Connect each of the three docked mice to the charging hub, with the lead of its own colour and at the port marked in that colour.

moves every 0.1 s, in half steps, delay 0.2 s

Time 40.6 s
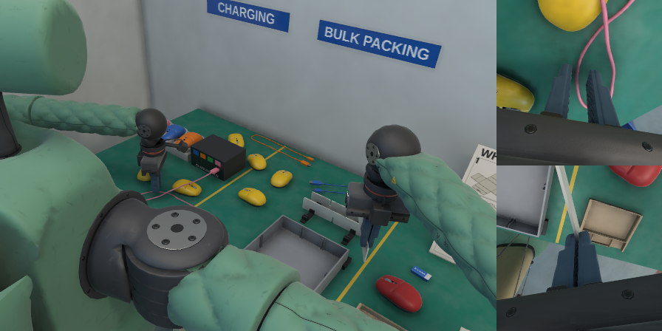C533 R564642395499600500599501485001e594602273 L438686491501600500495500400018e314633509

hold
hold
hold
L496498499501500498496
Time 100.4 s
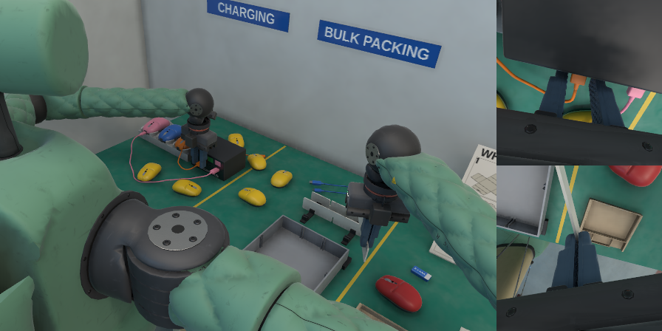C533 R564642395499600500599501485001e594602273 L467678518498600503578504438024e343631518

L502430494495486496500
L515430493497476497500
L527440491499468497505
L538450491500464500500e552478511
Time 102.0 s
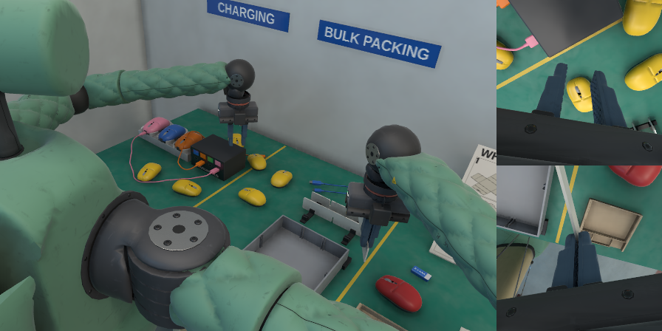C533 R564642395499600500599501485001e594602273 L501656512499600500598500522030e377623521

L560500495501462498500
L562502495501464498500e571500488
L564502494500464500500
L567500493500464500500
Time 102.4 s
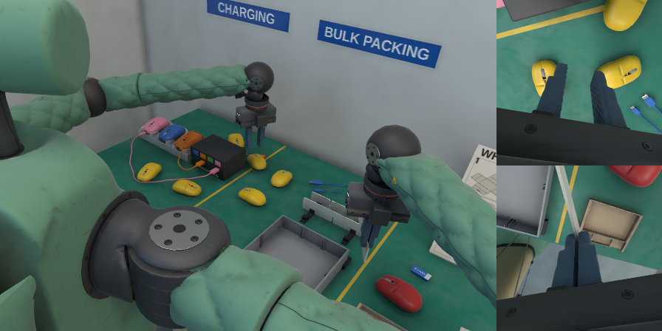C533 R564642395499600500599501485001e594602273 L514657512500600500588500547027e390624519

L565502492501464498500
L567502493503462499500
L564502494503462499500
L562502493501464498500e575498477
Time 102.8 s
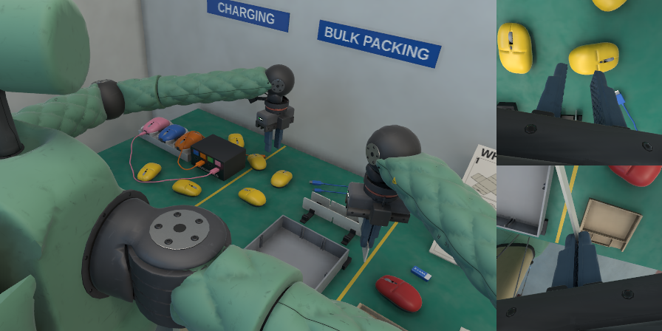C533 R564642395499600500599501485001e594602273 L528658510499600500573501569027e404624515

L562504493501464498500
L562510493500464500500
L564518494500462500500
L563526498501462498500
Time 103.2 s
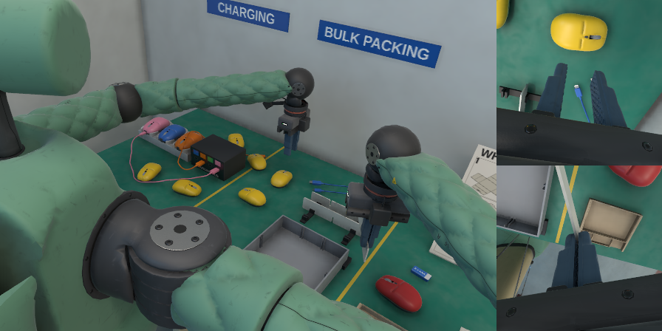C533 R564642395499600500599501485001e594602273 L540659510500600500555500584027e413624512

L563534498503462499500
L561538497503466499500e570512462
L555536495501470498500
L541530498501476498500
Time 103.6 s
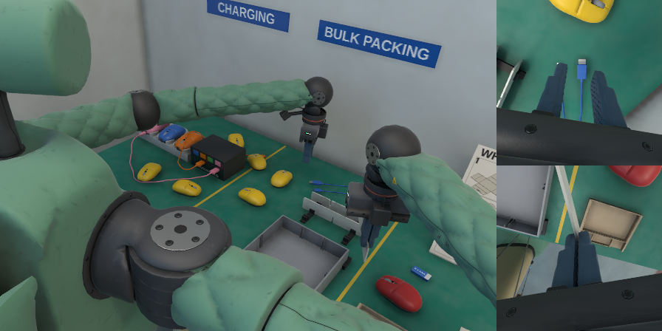C533 R564642395499600500599501485001e594602273 L556667509499600500528500596027e430627504

L530522499500482500500
L515512499500490500500
L503500499
hold
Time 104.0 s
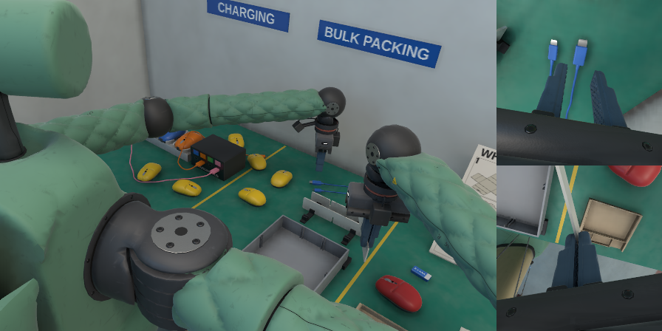C533 R564642395499600500599501485001e595603273 L563672509499600499515501599027e437628500

hold
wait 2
L499496497
hold
hold
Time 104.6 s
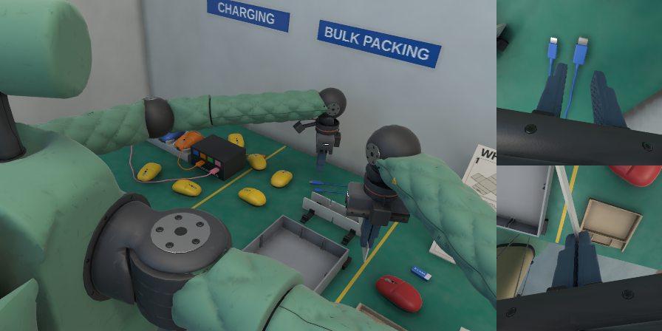C533 R564642395499600500599501485001e595603273 L563672509499600499515501599027e437628500

L498496499
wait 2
L498506499
L498516499
L501530498503500499500
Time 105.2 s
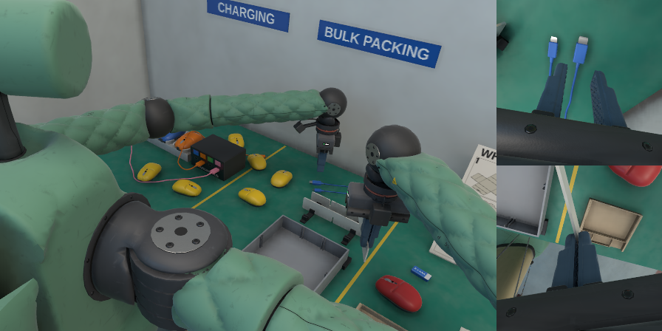C533 R564642395499600500599501485001e595603273 L563672509499600500515501599027e437629500

L501538498
L500546500e514520486
L497546501
L498534499
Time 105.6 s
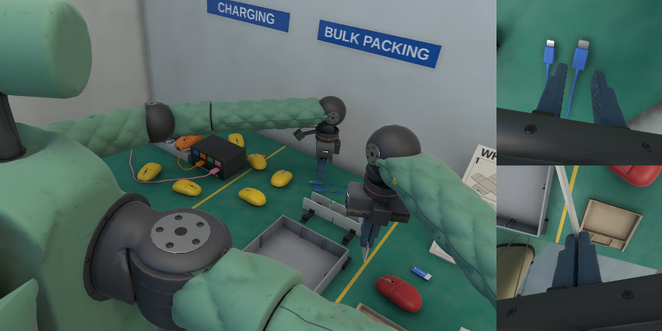C533 R564642395499600500599501485001e595603273 L564679509500600501515500599027e437632499

L498522499
L498508499
hold
hold
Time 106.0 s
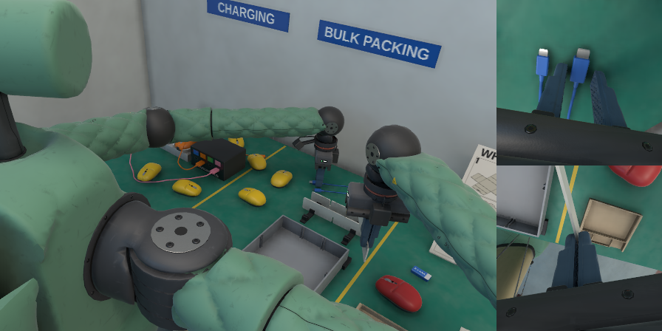C533 R564642395499600500599501485001e595603273 L564687509500600501515499599027e437635498

hold
L499498497
L499500497
hold
L496498499
L496498499
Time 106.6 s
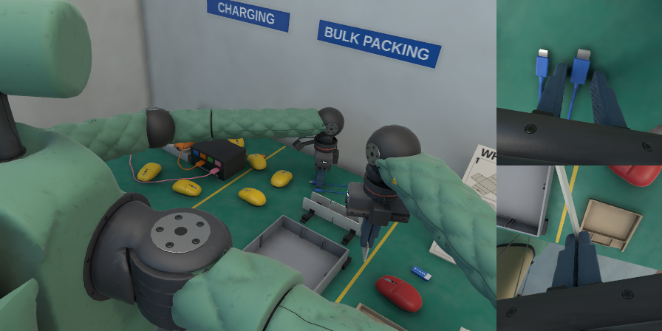C533 R564642395499600500599501485001e595603273 L564687509500600501515499599027e437636498

hold
L498500499
hold
L496500499
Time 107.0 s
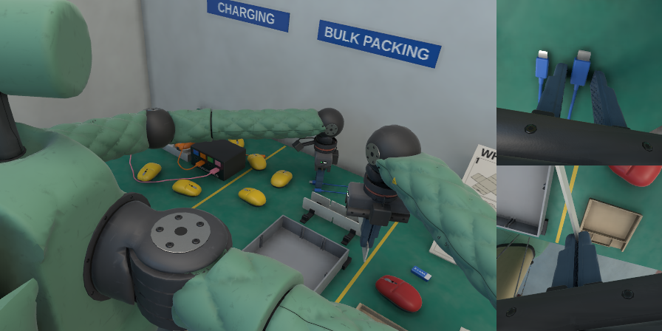C533 R564642395499600500599501485001e595603273 L564688509500600501515499599027e437636498

L496496499
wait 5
L498496499500500500473
hold
hold
hold
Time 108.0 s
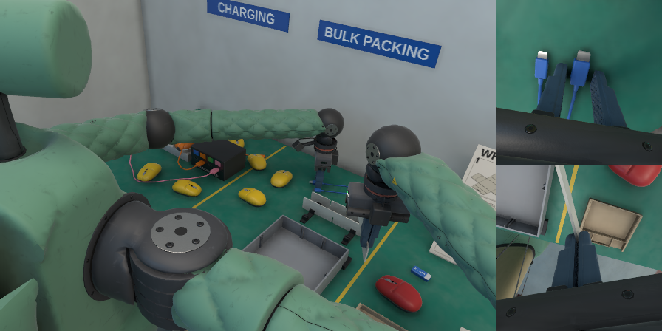C533 R564642395499600500599501485001e595603273 L564688509500600501515500599027e437636498

hold
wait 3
L496482499
L496466499500502500500
L491448501501506498500
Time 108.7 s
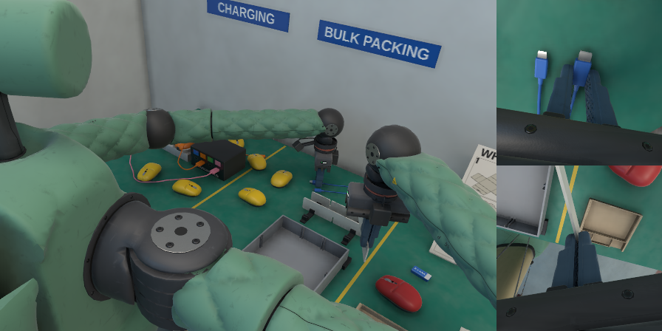C533 R564642395499600500599501485001e595603273 L564687509500600501515500599015e437636498

L487438501500508500500
L477430504498510499500
L467430503498514499500e485470516
L451438505500518500500
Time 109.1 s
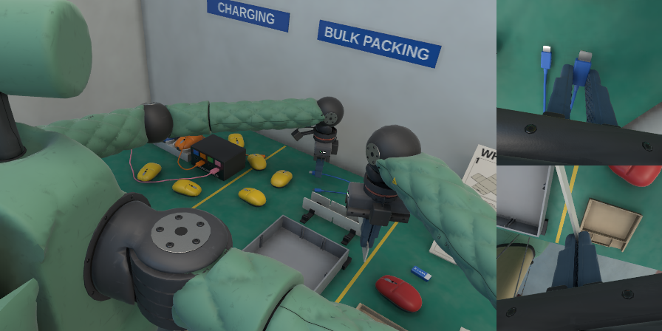C533 R564642395499600500599501485001e595603273 L562677510500600501519499598015e436632500

L438446505500520500500
L432460504500520500500
L430466504499518502500
L426470504499518502500e448492525
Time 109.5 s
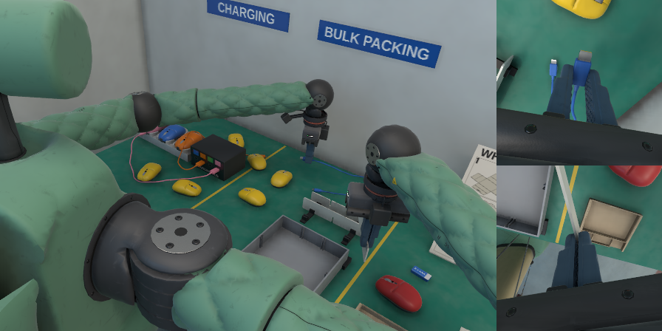C533 R564642395499600500599501485001e595603273 L552666511501600501531499595015e427627506

L426474504499516502500
L423476505500516500500
L425480502498516499500
L423484501498518499500
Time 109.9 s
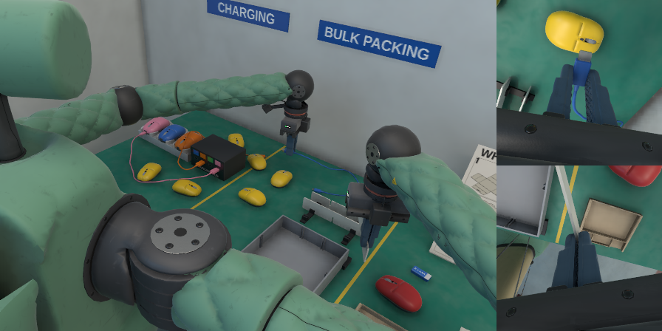C533 R564642395499600500599501485001e594603273 L536660512500600501544499590015e410626513

L423490499499518502500e441500516
L422494498499522502500
L420496496499526502500
L419498493500528500500
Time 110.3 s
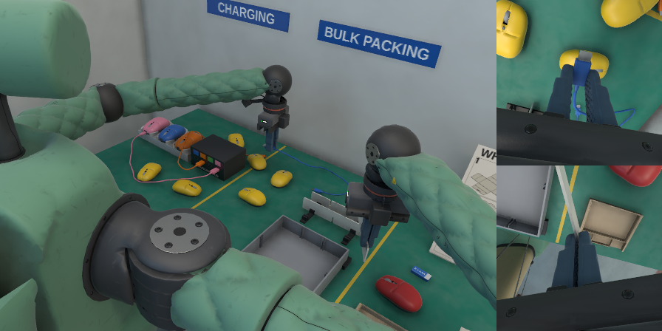C533 R564642395499600500599501485001e594603273 L520658512500600501556499583015e395626518

L420498491500528500500
L421500490500528500500
L421500490499530502500e436502506
L421500488499530502500
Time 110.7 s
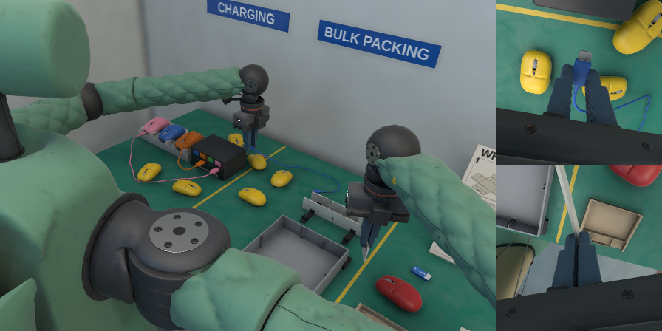C533 R564642395499600500599501485001e594603273 L506658511501600501570499572015e383628519

L423498488500530500500e431478506
L425502489500532500500e429462508
L430498493500532500500
L436500495497532501500
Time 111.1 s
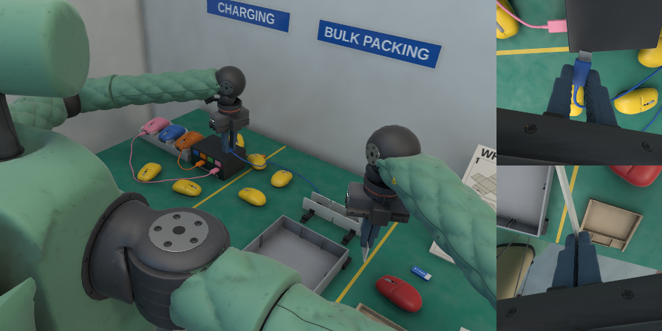C533 R564642395499600500599501485001e594603273 L490659509501600501584499555015e367626521

L444500502497534501500
L453502506500534500500e461498496
L457504505500534500500
L461504507500534500500
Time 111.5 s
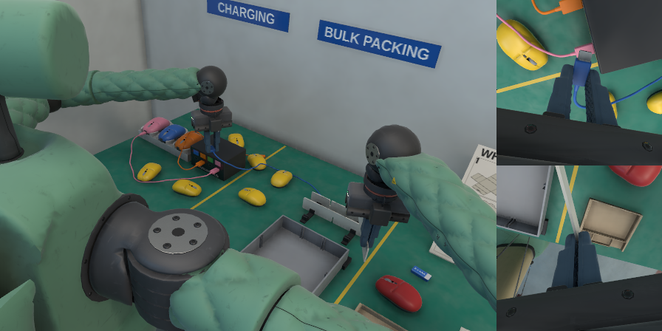C533 R564642395499600500599501485001e594603273 L477660509501600500595499530015e352622521

L463508508500534500500
L467508509500532500500
L469510508500532500500
L471512508500534500500
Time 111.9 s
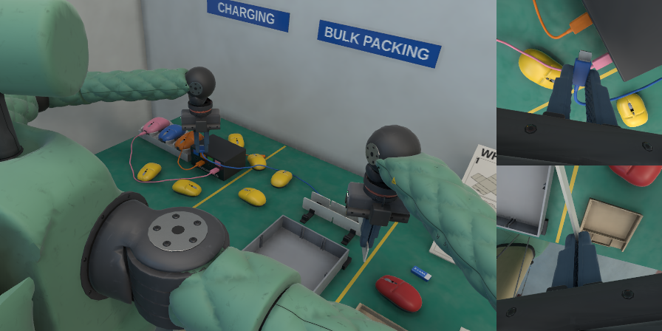C533 R564642395499600500599501485001e594603273 L470661510501600500600499507015e344623520

L474514507500534500500
L476516508500534500500
L478516507500534500500e486500497
L482516508502534501500
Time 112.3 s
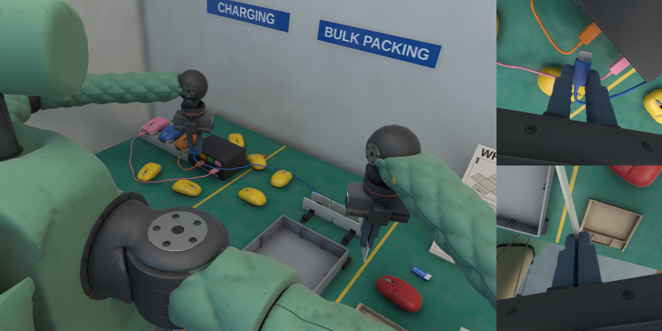C533 R564642395499600500599501485001e594603273 L465665512501600500598499482015e339624518

L484516509502534501500
L486520508500532500500
L486524508500532500500
L487526506500532500500
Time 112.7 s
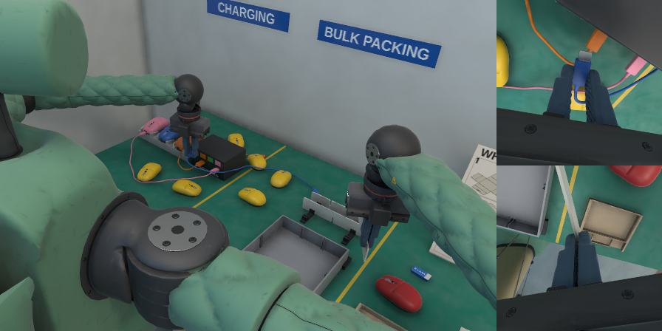C533 R564642395499600500599501485001e594603273 L462669514500600500591500459015e335624518

L490524505500530500500
L492520504501522498500
L495514502501516498500
L496506500
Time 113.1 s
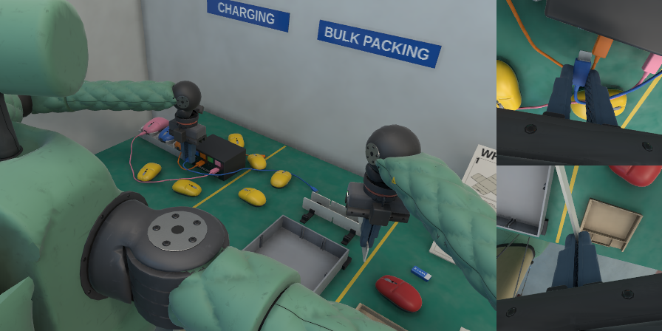C533 R564642395499600500599501485001e594603273 L460674515500600500582500442015e334626517

L496500499500504500500
hold
hold
L497498503
L497500507
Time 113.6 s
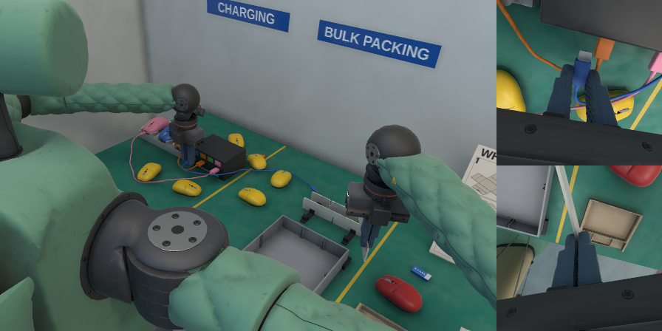C533 R564642395499600500599501485001e594603273 L459676516501600500578499438015e333627517

L496504509
L498508512
L496508516
L496508516
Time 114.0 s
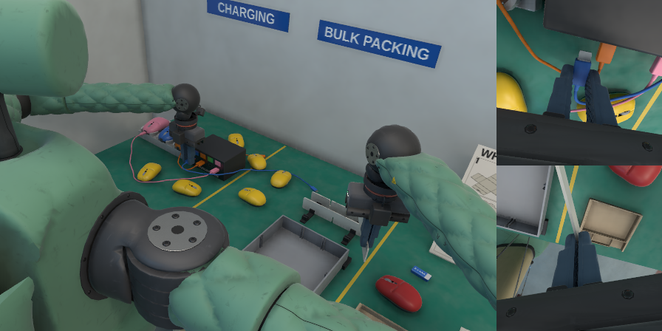C533 R564642395499600500599501485001e594603273 L459677517501600500578499438015e333627516

L496506509
L498504506
hold
L497498501499500502500
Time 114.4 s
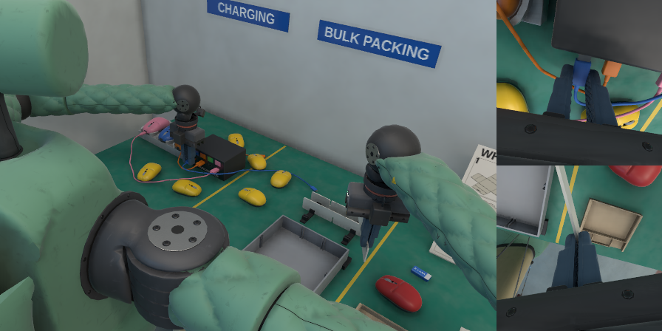C533 R564642395499600500599501485001e594603273 L459679520501600500578499438015e333628516

hold
hold
hold
L498496499
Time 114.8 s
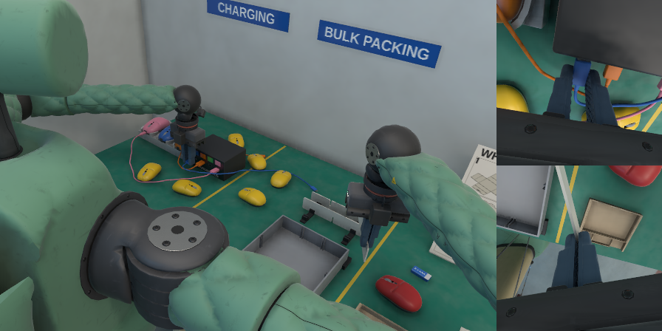C533 R564642395499600500599501485001e594603273 L459679520500600500578500438015e333628516

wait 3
L499496502
hold
hold
L500498500
hold
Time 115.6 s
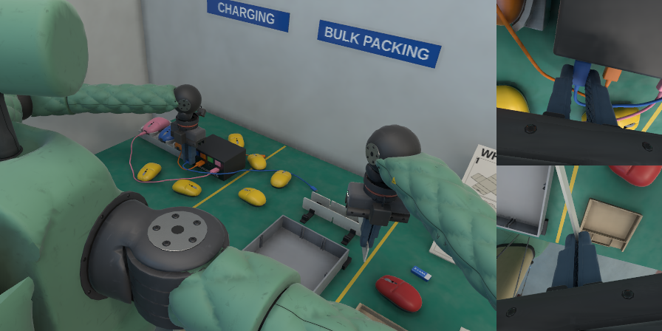C533 R564642395499600500599501485001e594603273 L459679521500600500578500438015e333628517

L500498500
hold
L499498502
hold
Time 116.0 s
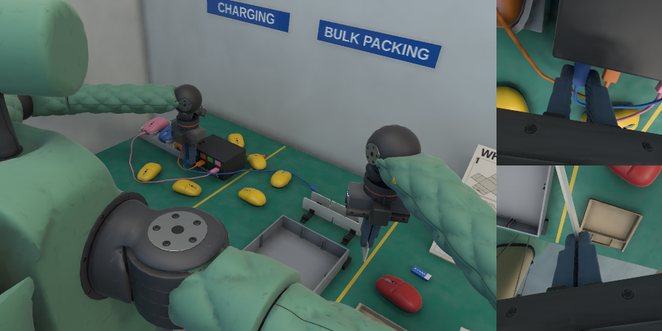C533 R564642395499600500599501485001e594603273 L460679521500600500578500438015e334628517

hold
L500496500
L499496502
hold
L501496503
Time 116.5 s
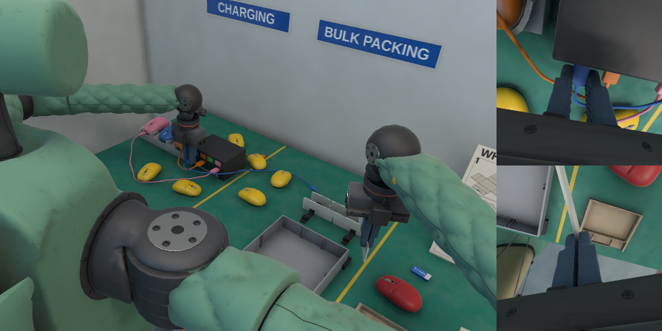C533 R564642395499600500599501485001e594603273 L460679522500600499578500438015e334628517

hold
hold
L498498499
hold
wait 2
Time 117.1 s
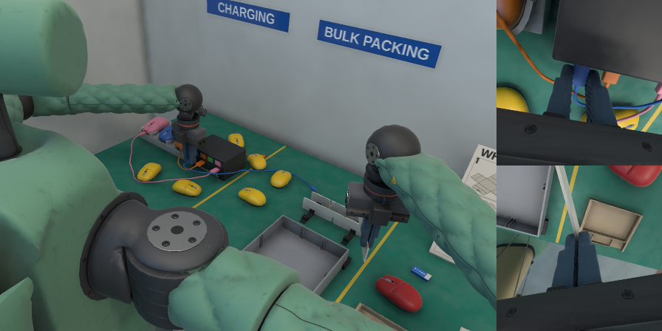C533 R564642395499600500599501485001e594603273 L460679522500600500578500438015e334628517

hold
hold
hold
L498498499
L498500499
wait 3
L498496499
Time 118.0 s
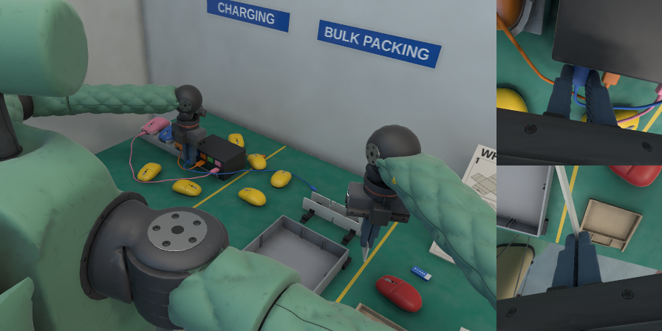C533 R564642395499600500599501485001e594603273 L460679522500600500578500438015e334628517

L499496502
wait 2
L499496502
hold
L499496502
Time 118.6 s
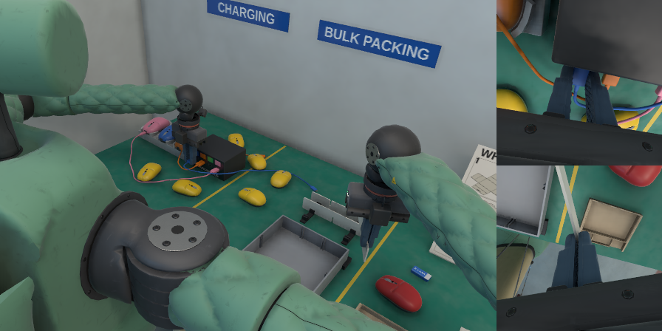C533 R564642395499600500599501485001e594603273 L460679522500600500578500438015e334628517

L501496503
hold
L501496503
L501496503
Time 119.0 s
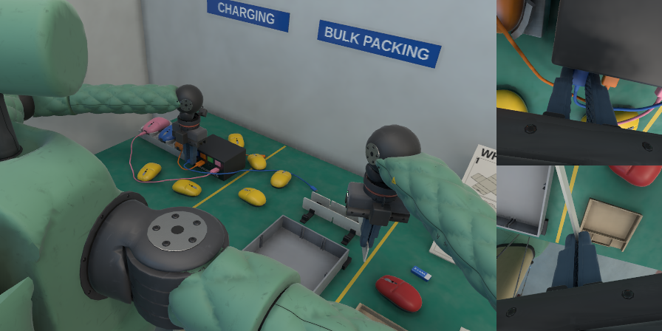C533 R564642395499600500599501485001e594603273 L460679522500600499578500438015e334628517

hold
L502496505
hold
hold
L502496505
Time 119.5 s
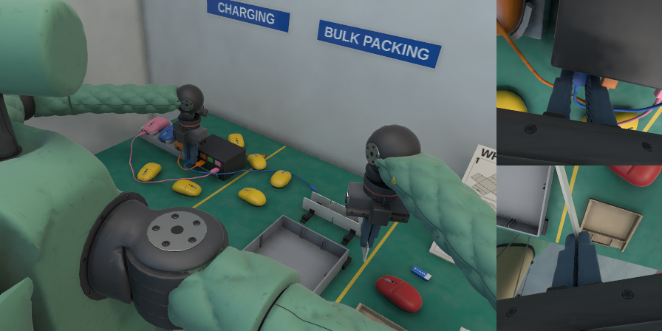C533 R564642395499600500599501485001e594603273 L461679522499600499578500438015e335628517

hold
L498498499500500500500
L497496497501500498500
hold
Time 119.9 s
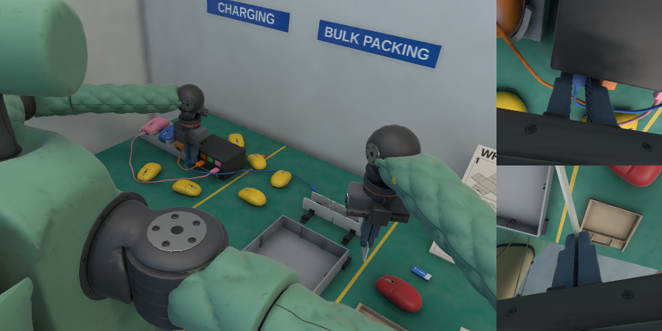C533 R564642395499600500599501485001e594603273 L461679523499600499578500438015e335628517

hold
hold
hold
hold
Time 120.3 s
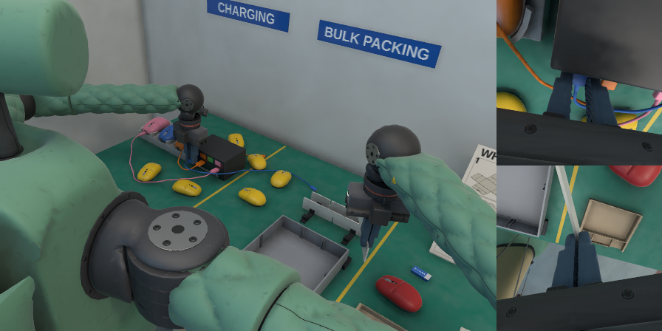C533 R564642395499600500599501485001e594603273 L461679523500600500578500438015e335628517

L496496499503500499500
hold
L498494499500500500500
hold
hold
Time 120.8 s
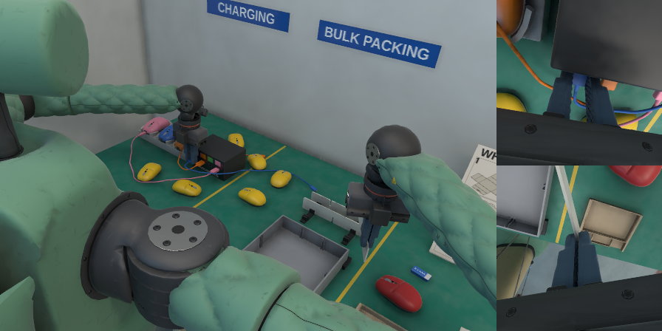C533 R564642395499600500599501485001e594603272 L461679523500600500578500438015e335628517

L499496502
hold
hold
L501496503
L500496504
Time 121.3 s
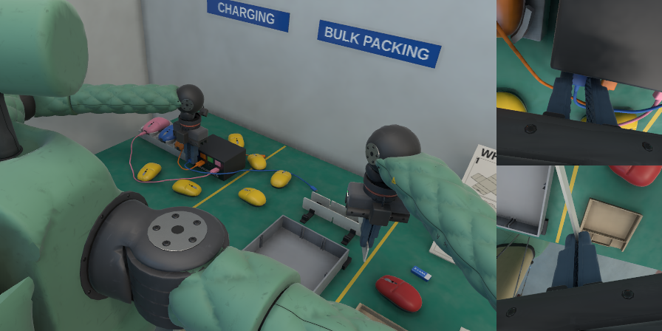C533 R564642394499600500599501485001e594603273 L461679523500600500578500438015e335628517

hold
L500496504
L500496504
hold
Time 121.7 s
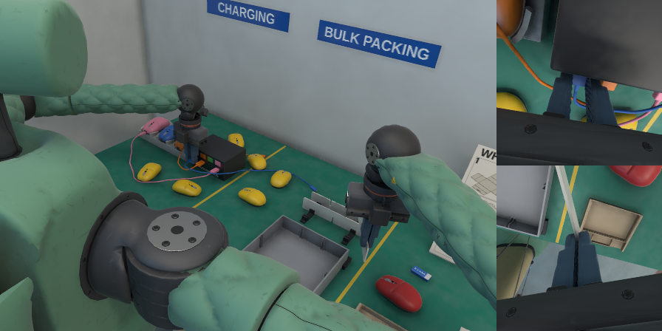C533 R564642395499600500599501485001e594603273 L461679523500600499578500438015e335628517

L502496505
hold
hold
L502496505
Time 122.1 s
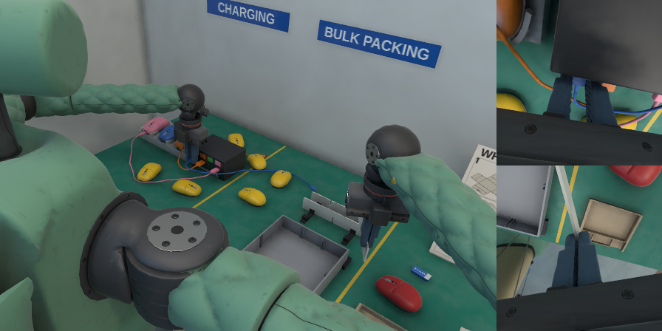C533 R564642395499600500599501485001e594603273 L461679523499600499578500438015e336628517

hold
hold
L504496508
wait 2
L505496508
hold
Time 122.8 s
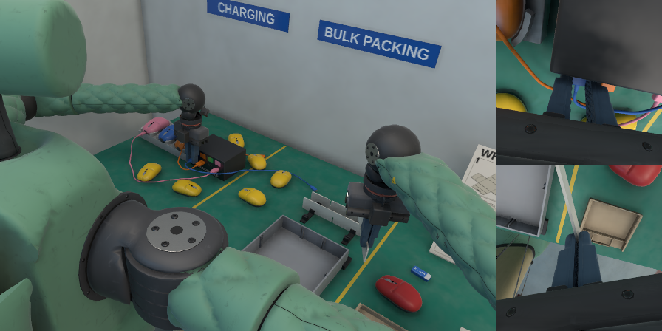C533 R564642395499600500599501485001e594603273 L461679523499600499578500438015e336628517

L498498499500500500500
L498496499503500499500
hold
hold
hold
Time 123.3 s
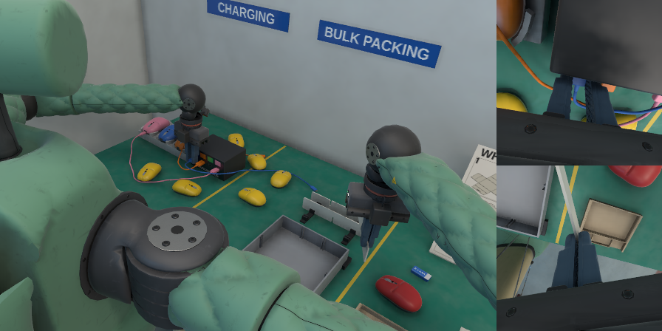C533 R564642395499600500599501485001e594603273 L461679523498600499578501438015e336628517

hold
L500496500501500496500
L498496499
hold
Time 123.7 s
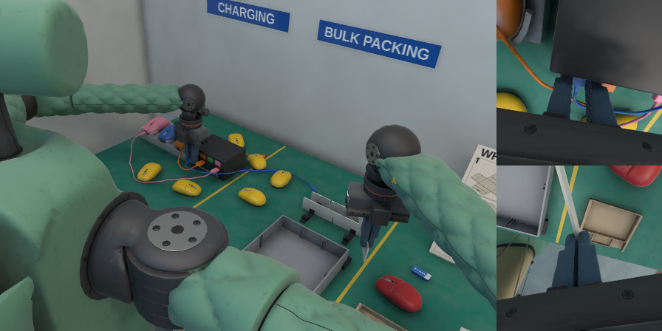C533 R564642395499600500599501485001e594603273 L461679523499600500578500438015e336628517

hold
L497494497
hold
hold
hold
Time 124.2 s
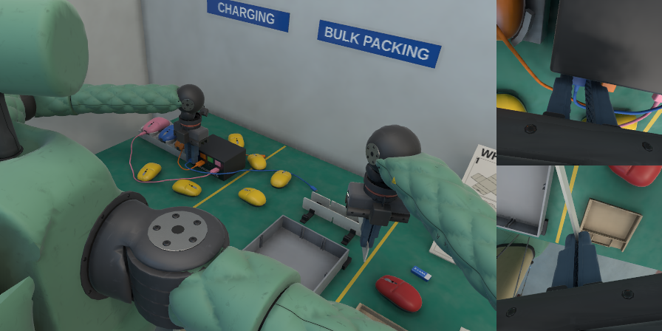C533 R564642395499600500599501485001e594603273 L461679523500600500578500438015e335629517

hold
hold
hold
L498496499
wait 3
L498498499
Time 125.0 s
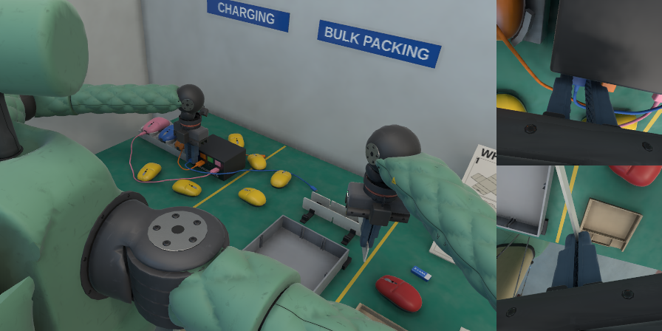C533 R564642395499600500599501485001e594603273 L461679523500600500578500438015e335629517

hold
hold
hold
L498498499500500500514
L496496499500500500505
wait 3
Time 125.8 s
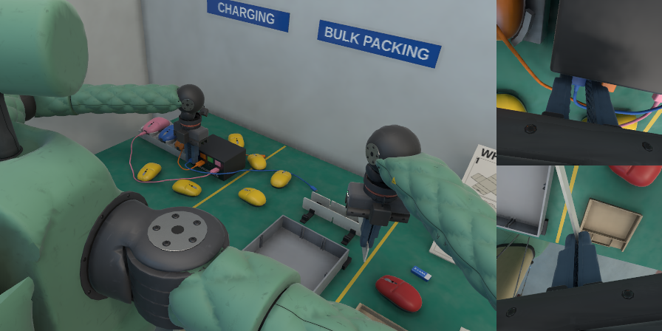C533 R564642395499600500599501485001e594603273 L461679523500600500578500438021e335629517

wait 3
L497478497
L496456494501500498500
L496434492501504498500
L501428492500512500505
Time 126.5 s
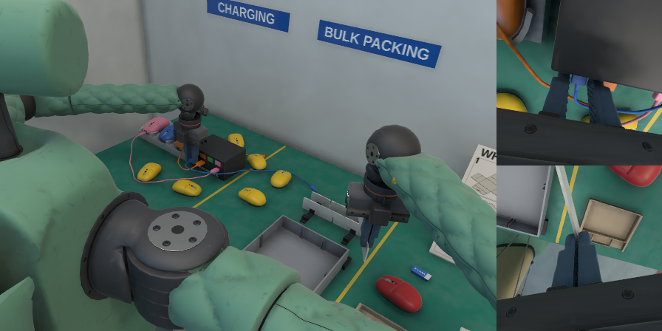C533 R564642395499600500599501485001e594603273 L461678523500600500578500438020e335628517

L518424492500524500500
L536428490500534500503e546464515
L552438487500538500500
L559452484500538500500
